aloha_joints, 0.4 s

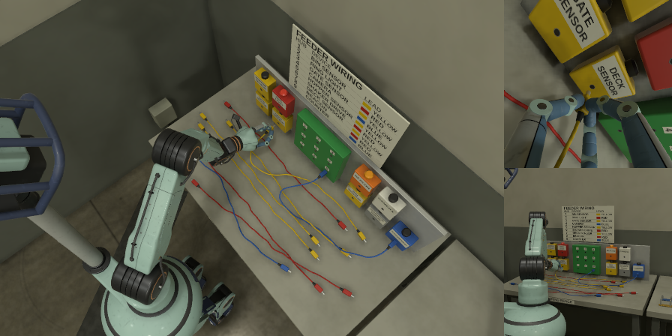R joints -16 43 109 37 -52 45, 650 74 70, 90 -22 -37, -3 -89 46, 6, tips 0 -14 146, 4 2 141, -10 9 145. Torso joints 280. Base. Camera 96 -373 1343, 28 28 -92, 63 -78 -5
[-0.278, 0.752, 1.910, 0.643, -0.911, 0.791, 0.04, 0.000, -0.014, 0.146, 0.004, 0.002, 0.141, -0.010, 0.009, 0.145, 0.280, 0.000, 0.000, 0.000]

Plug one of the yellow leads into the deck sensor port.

[-0.310, 0.787, 1.815, 0.832, -0.915, 0.692, 0.00, 0.000, -0.003, 0.140, -0.002, -0.001, 0.137, 0.003, -0.004, 0.136, 0.280, 0.000, 0.000, 0.000]
